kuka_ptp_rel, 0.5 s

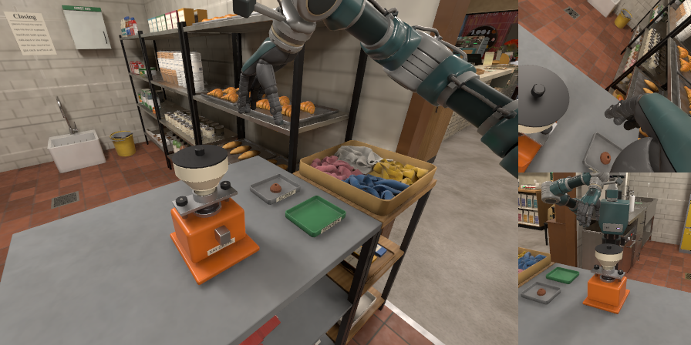R joints 116 29 -81 94 77 -103 76, 555 -46 347, 0 0 -100, 97 -26 0, 96, tips 15 -12 123, 21 106 124, 4 106 125, -13 106 122, -28 104 102. Torso joints 647. Base. Camera 262 326 467, 55 -69 -48, -79 -62 -1

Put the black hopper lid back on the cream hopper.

END
